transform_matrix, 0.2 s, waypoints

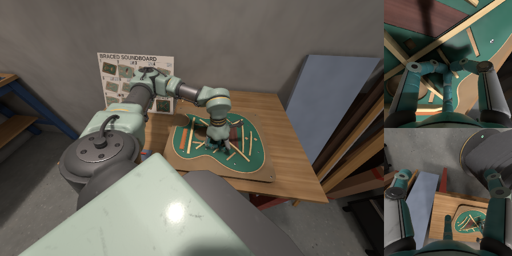R 332 -300 220, 0 0 -100, -35 94 0, 142, tips 0 -82 147, 71 41 147, -71 41 147. L 380 187 28, 1 -19 -98, -10 -98 19, 4, tips 0 13 134, 7 -5 132, -7 -5 131. Base. Head 45 50. Camera 79 54 529, 45 46 -77, 71 -71 0
right matrix: -0.938 -0.347 0.001 0.332 -0.347 0.938 0.005 -0.300 -0.002 0.004 -1.000 0.220; gripper: 0.142; thumb: 0.000 -0.082 0.147; index: 0.071 0.041 0.147; middle: -0.071 0.041 0.147
left matrix: 0.995 -0.104 0.009 0.380 -0.100 -0.976 -0.193 0.187 0.029 0.191 -0.981 0.028; gripper: 0.004; thumb: 0.000 0.013 0.134; index: 0.007 -0.005 0.132; middle: -0.007 -0.005 0.131
base: 0.000 0.000 0.000
head: 0.785 0.870

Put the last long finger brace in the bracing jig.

right matrix: -0.940 -0.342 -0.004 0.332 -0.342 0.940 0.003 -0.300 0.003 0.004 -1.000 0.220
left matrix: 0.994 -0.105 0.017 0.380 -0.100 -0.975 -0.200 0.187 0.037 0.198 -0.980 0.026; gripper: 0.016; thumb: 0.000 0.018 0.133; index: 0.015 -0.008 0.133; middle: -0.015 -0.009 0.132
base: 0.000 0.000 -0.001
